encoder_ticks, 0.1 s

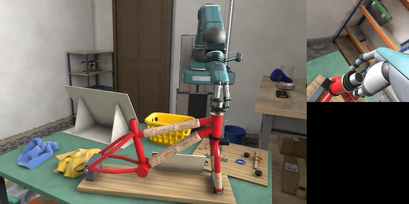R joints 5 50 64 28 0, 794 -47 1050, 0 0 -100, 100 -9 0, 14, tips -2 26 124, 32 65 125, 6 45 71. Torso joints 702. Base. Camera 1470 -212 1234, -97 -6 -26, -6 100 2
2104,2621,2781,2371,2050,14,-2,26,124,32,65,125,6,45,71,702,0,0,2048

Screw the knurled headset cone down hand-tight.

2104,2622,2780,2372,2050,2,11,34,123,23,58,122,6,45,70,702,0,0,2048
